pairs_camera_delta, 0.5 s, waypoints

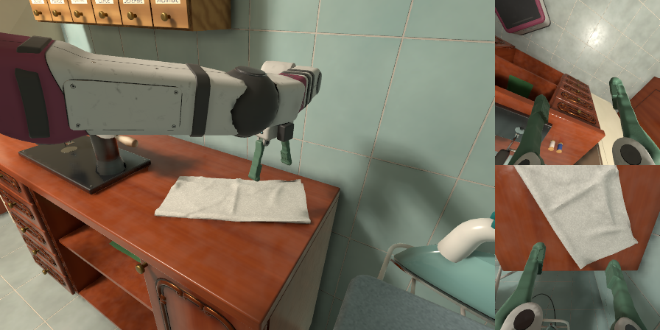R 58 5 665, -1 87 49, 73 -33 60, 100. L -957 -64 611, -1 87 49, -97 10 -20, 100. Camera 465, 1 -87 -49

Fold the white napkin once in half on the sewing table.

done
